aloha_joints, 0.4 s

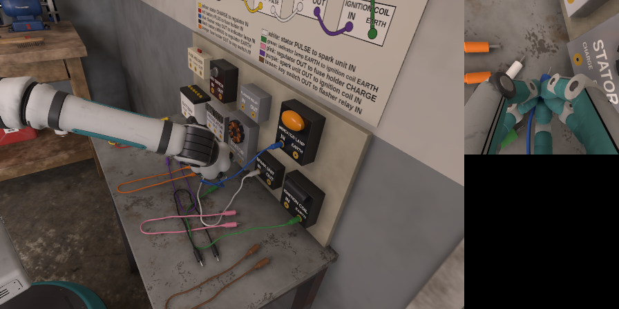R joints 38 21 88 49 62 16, 652 -251 54, 60 37 -71, 33 -92 -20, 6, tips 0 -11 145, 9 -3 144, 6 8 145, -5 11 145, -10 -5 145. Torso joints 347. Base. Camera 216 -711 553, 59 55 -59, 71 -70 5
[0.663, 0.370, 1.537, 0.848, 1.086, 0.283, 0.04, 0.000, -0.011, 0.145, 0.009, -0.003, 0.144, 0.006, 0.008, 0.145, -0.005, 0.011, 0.145, -0.010, -0.005, 0.145, 0.347, 0.000, 0.000, 0.000]

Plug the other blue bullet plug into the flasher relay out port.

[0.662, 0.224, 1.641, 0.837, 0.942, 0.425, 0.00, 0.000, -0.005, 0.142, 0.002, 0.000, 0.139, 0.001, 0.001, 0.140, -0.001, 0.002, 0.140, -0.002, -0.001, 0.140, 0.347, 0.000, 0.000, 0.000]
